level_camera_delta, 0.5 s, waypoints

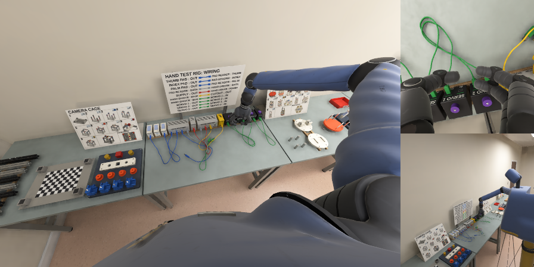R 290 770 685, 0 100 1, -99 0 13, 29, tips 0 -26 158, 15 25 160, -15 25 160. Base. Head -12 52. Camera 872, 0 79 61, 100 0 0

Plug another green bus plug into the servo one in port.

R419510467499540501517t500492500i500507500m500507500 B500500500
